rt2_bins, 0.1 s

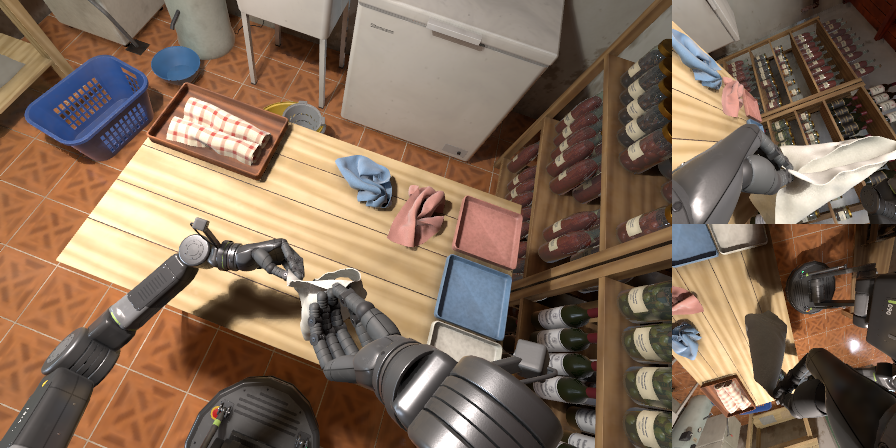R 471 -67 453, 66 64 -40, -46 -7 -88, 0, tips 10 46 123, 21 46 124, 4 55 126, -12 50 121, -27 49 109. L 516 19 225, -41 -87 28, -87 46 15, 0, tips 14 -40 125, 18 -49 125, 5 -46 125, -13 -47 122, -27 -49 110. Base. Camera 385 -48 858, 39 5 -92, 34 -93 9

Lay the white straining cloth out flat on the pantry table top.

0 127 127 127 132 132 116 254 128 128 128 128 128 128 128 128 128 128 128 128 128 128 128 127 132 130 134 125 130 255 128 128 128 128 128 128 128 128 128 128 128 128 128 128 128 128 128 128
